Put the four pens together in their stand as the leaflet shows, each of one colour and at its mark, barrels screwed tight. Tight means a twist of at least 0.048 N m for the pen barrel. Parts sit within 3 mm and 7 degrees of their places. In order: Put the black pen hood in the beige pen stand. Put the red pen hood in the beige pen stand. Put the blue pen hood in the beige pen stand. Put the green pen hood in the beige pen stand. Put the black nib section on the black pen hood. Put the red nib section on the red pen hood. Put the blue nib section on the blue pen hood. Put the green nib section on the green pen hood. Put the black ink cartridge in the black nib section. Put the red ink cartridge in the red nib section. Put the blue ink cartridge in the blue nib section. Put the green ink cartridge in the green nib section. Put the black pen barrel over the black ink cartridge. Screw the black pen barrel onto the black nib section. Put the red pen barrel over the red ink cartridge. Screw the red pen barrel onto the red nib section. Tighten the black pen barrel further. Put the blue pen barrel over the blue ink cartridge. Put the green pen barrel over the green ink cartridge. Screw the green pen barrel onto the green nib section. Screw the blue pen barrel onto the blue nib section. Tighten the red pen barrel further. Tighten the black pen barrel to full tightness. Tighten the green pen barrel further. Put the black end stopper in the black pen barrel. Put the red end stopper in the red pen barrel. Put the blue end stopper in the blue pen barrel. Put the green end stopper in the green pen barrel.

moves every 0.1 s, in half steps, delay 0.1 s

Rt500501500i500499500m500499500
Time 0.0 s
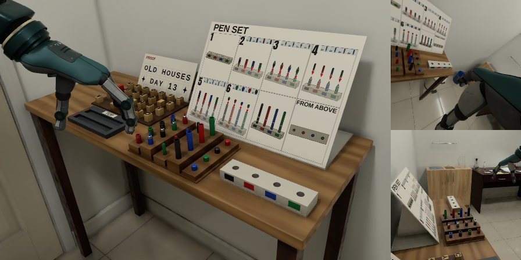C529 R458557367500600501600500491096t515488623i521606624m504606625e356455371

R504500503500498500500t500505501i500497501m500498500
R509498509500496500500t500521504i499486503m500490500
R516496519498492501500t500504501i500495501m500495500
R526496530500490500500t500502500m500500501
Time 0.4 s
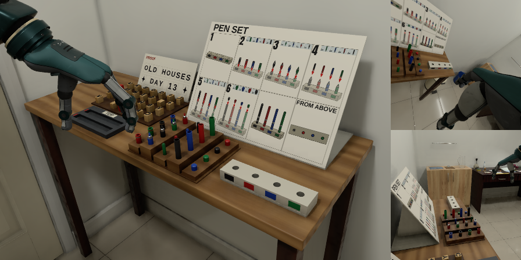C529 R459557368500600501600500493084t515500626i521597627m504600625e356455371

R535494541500488500500t500509500i500495500m500499500
R543492548500486500500t500501499i500498499m500496499
R548492557500484500500t500500499i500498499m500496499
R551492564502484499500t500498499i500499499m500495500
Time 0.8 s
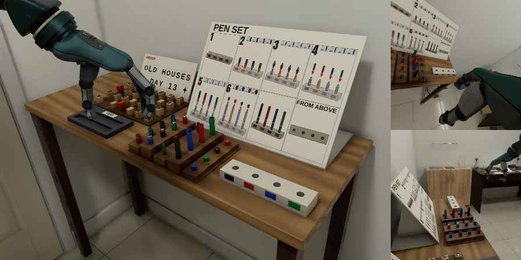C529 R468555378499600500600501504079t515501625i521594625m504597625e365455371

R554492569502484499500t500502500i500496500m500494501
R556490570502484499500t500504500i500494500m500493500
R556490570502486499500t500504500i500495500m500495500
R556490569502486499500t500504500i500495500m500495500
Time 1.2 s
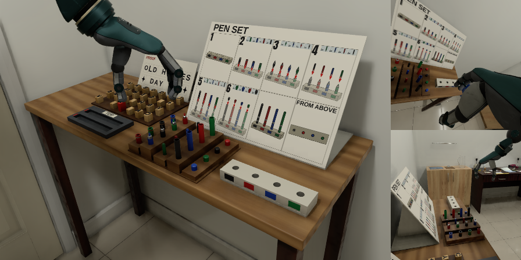C529 R478553390499600500599501513071t515504625i521589625m504591625e373456372

R553490568502488499500t500503500i500495500m500495500
R549492565502488499500t500505500i500495500m500494500
R543492557501490497500t500509500i500495500m500495500
R539492548501492497500t500504500i500495500m500495500
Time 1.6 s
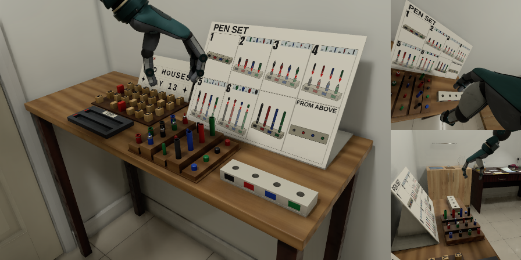C529 R489552403499600500598501522060t515509625i521583625m504584625e384458376

R531492536502494499500t500508500i500495500m500495500
R521496525t500503500i500495500m500495500
R510498515t500503500i500496500m500495500
Rt500503500m500498500
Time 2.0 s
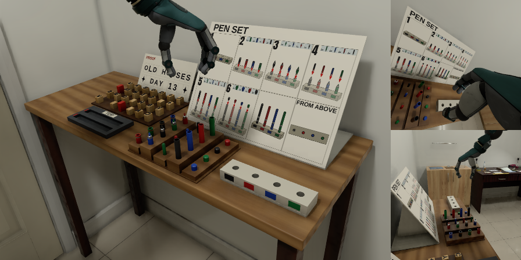C529 R495550410500600500597500525047t515516625i521577625m504578625e390460378

R501498502t501514498i500491499m500496499
Rt500501500i500499500m500499500
Rt499500500i500499500m500499500
R497502504500498500500t499500500i501500500
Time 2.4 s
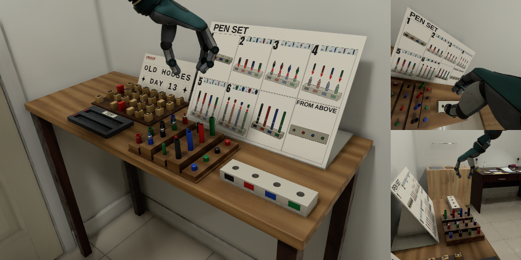C529 R495550410500600500597500525037t515522624i521572625m504575625e390460379

R494504510500496500500t500509498i500494499m500497499
R486508522500494500500t501505499i500498500m500498500
R479512535500490500500t501511498i500493499m500496499
R472516547500488500500t500495501i500503501m500499501
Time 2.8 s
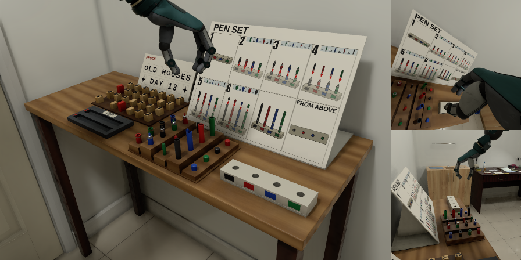C529 R492552414500600500596500529027t515528623i521568625m504573625e390460379

R468520558500486500500
R464526567500484500500
R459532571500484500500
R458536574500482500500
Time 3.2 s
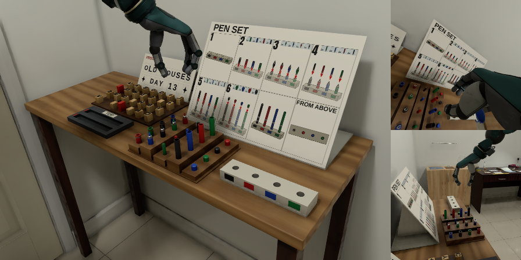C529 R486556425500600500592500538035t515522624i521572626m504572626e389460381

R459542576500482500500
R458546574500484500500
R458552569501484502500
R463554560500486500500
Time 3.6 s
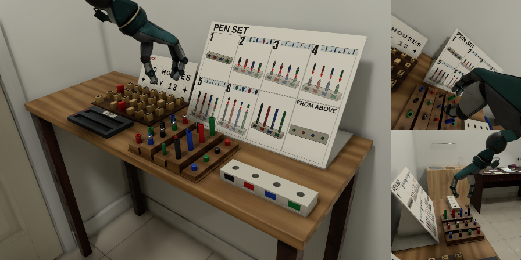C529 R478565439500600499587500549035t515522624i521572626m504572626e391462386

R470556552500488500500
R475556541502492499500
R483554528502494499500
R488544517
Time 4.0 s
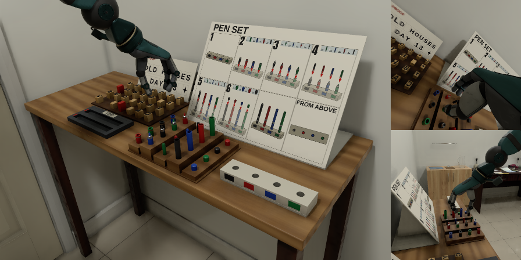C529 R472577449500600500583500556035t515522624i521572626m504572626e395465393

R495528512500498500500
R497514508
R499506503
hold
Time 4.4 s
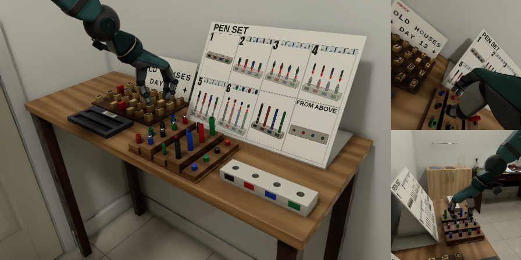C529 R471582451500600500582500557035t515522624i521572626m504572626e398467396

R500500500
Rt500501500i500498500m500498500
R500504500t500504499i500497499m500498499
R500512500t501514497i500490498m500495498
R500526500t500505499i500496499m500498499
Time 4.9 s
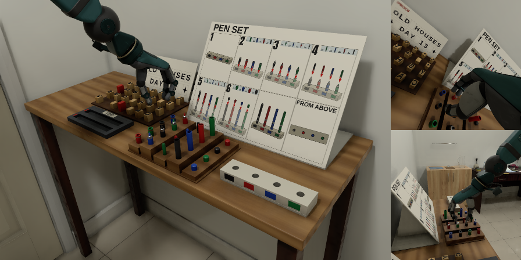C529 R471583451500600500582500557030t515524624i521569625m504570625e398467396

R503540501500502500500t501512497i500492498m500495499
R504546500t499493502i500505501m500501501
R504548498
R502540499
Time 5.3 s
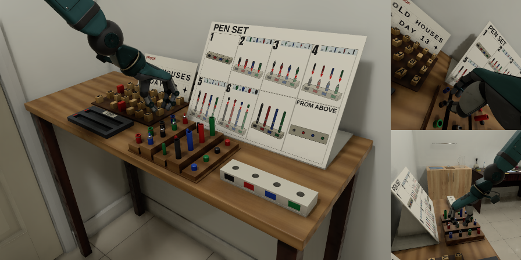C529 R471591451500600500582500557022t515530623i521566624m504568625e402471399

R500532500t500497501
R500518500
R500508500500500500500
hold
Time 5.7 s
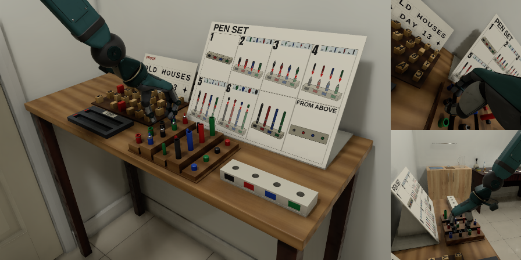C529 R472597451500600500582500557030t515524625i521569625m504569625e406474401

hold
R500504500t500502499
R498510501t501507499i500497500m500499500
R498518501t500501500i500498500m500498500
R497524499t501506499i500497499
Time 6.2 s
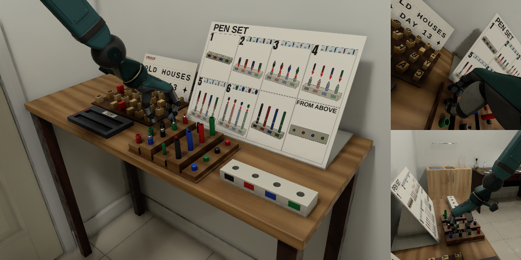C529 R471598451500600500582500557027t515527624i521569625m504569625e406474402

R500522500t500498500i500500501
R502516499i500500501
hold
hold
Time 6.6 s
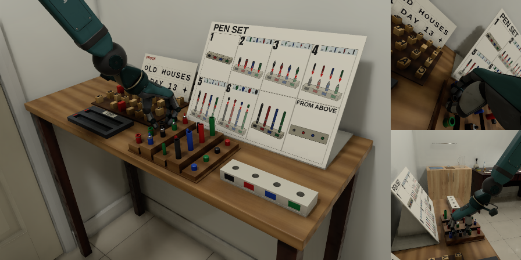C529 R471602451500600500582500557024t515528624i521567626m504567625e408477403

hold
Rt500503500i500493499m500496500
hold
Rt500503500i500494499m500495500
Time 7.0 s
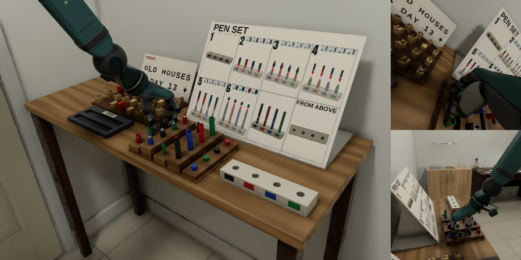C529 R471602451500600500582500557021t515528624i521563625m504565625e409477403

Rt500503500i500496500m500495500
Ri500497500m500496500
Rt500503500i500496500m500495500
Rt500503500i500496500m500495500
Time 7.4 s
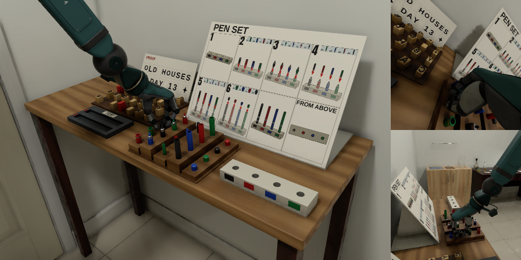C529 R471602451500600500582500557013t515531624i521558625m504560625e409477403

Rt500503500i500496500m500495500
Rt500504500i500496500m500495500
Rt500503499i500498499m500499499
Rt501510497i499494497m500498498
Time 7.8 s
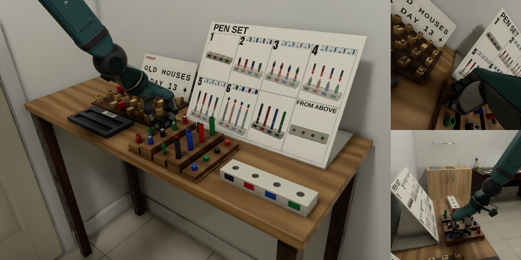C529 R471602451500600500582500557007t516533624i521555626m504555626e409477403

Rt501517494i499490495m500495497
Rt501518493i499489495m500494497
Ri499489496m500493497
Rt501514496i499491497m501494498
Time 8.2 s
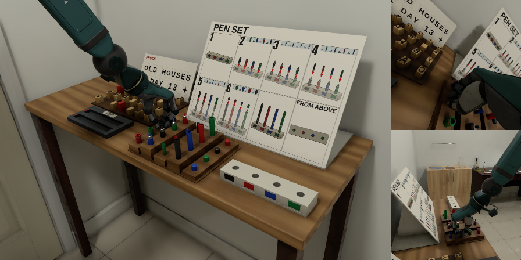C529 R471602451500600500582500557004t515536623i521554625m504555625e409477403

R500500500t501513496
Ri500489496m501494497
R500496500
R500488500
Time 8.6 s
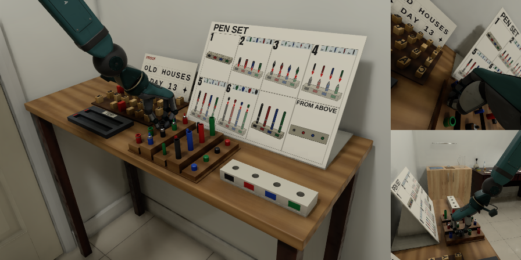C529 R471602451500600500582500557004t515535624i521554625m504555625e409477403

R500480500t502515495
R500478500
R500474500t502516494
R502468499
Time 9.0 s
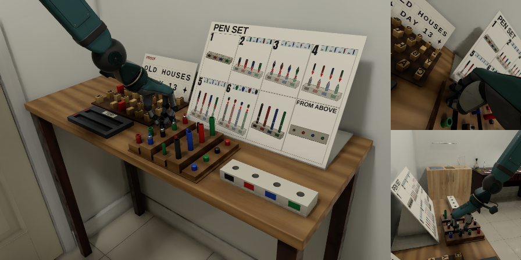C529 R471599451500600500582500557004t516535624i522553625m504555625e407475402

R502456499m500494497
R504444498i498490495
R509436491500504500500
R518432478500506500500
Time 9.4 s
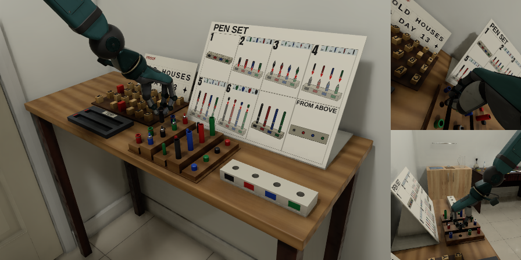C529 R472590451500600500582500557003t516536623i521553625m504555625e402471399

R534442459500512500500
R551464440500516500500
R564484426498520501500
R571494421498520501500
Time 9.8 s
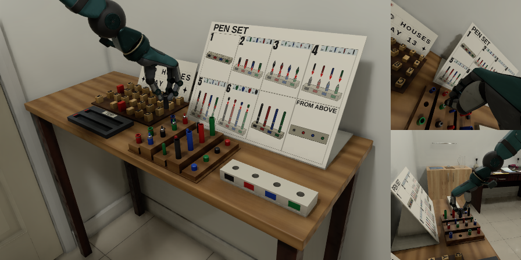C529 R478579443500600500587500550004t516536624i520554625m504555625e399467393

R570500419500520500500
R571502421499520498500
R571500421500518500500
R570500419500518500500
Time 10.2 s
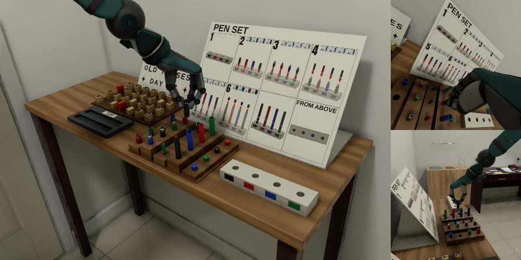C529 R493578428500600500593500537004t516536624i520554625m504555625e405469388

R568500420499518498500
R567500418499518498500
R565504424500516500500t500516494i500488495
R558512432500514500500
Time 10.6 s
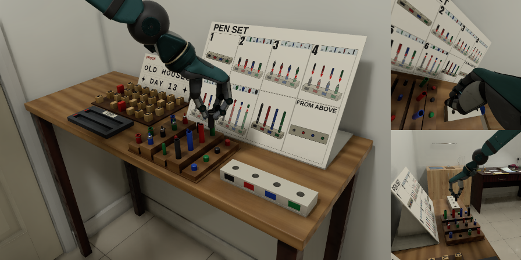C529 R507578413500600500597500525004t516536623i520554625m504555625e412473384

R545526447499510498500
R531538463499506498500
R516542479499504498500i498491496m501492496
R505540488i499493497m501489495
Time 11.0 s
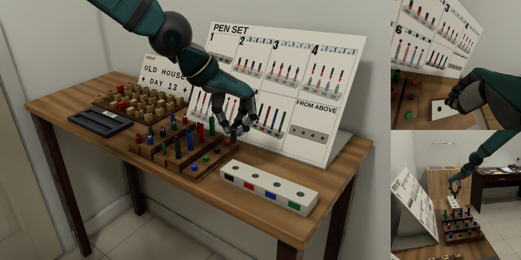C529 R517583402500600500599500517001t515537623i522550624m504557626e419478381

R500532496
R499522498
R499512498
hold
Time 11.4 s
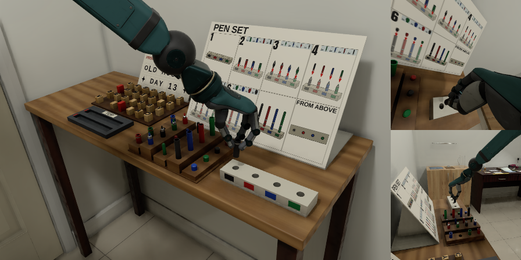C529 R517590400500600500599500516001t515537623i522550624m503556626e422481381

hold
R500500500t502515495i498494498
hold
hold
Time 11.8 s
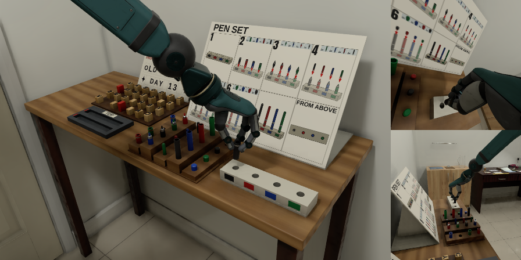C529 R517590400500600500599500516001t515537623i522550624m503556626e422481381

R500502500499498498500
R498506501498496496500
R496508500497494495500
R496512500495494494500
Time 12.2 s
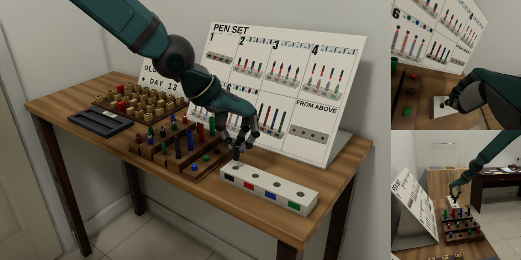C529 R517591400502600499598498518001t515537623i521551624m503556626e422481381

R495514498495492494500
R496516500495492494500m502488494
R496514500496492491500
R495512503496494493500m501489495
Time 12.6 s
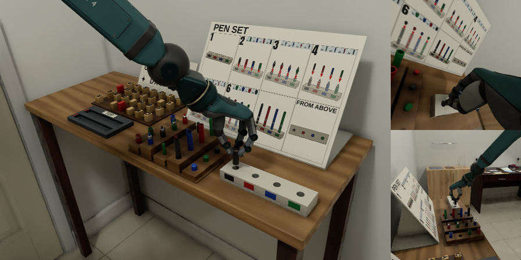C529 R516594400506600496597495523001t515537623i521551624m504557626e423482381

R496508502497496495500
R498506501t502510497i500499499m500491495
Rm501489494
R500500500498498501500
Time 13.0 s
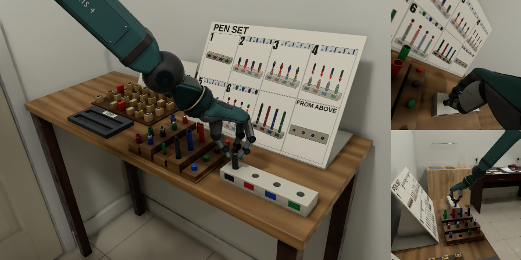C529 R516596400510599495596491526002t515537623i521550624m504557626e423482381

hold
R500500500500500500500
R500502500
R499506498
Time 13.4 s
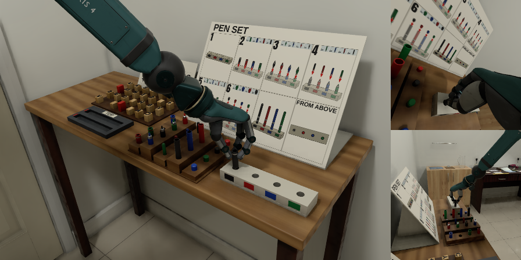C529 R516596400510599494596492527002t516537624i521551624m504557626e423482382

R499508498
R499510498
R500510500
R500508500
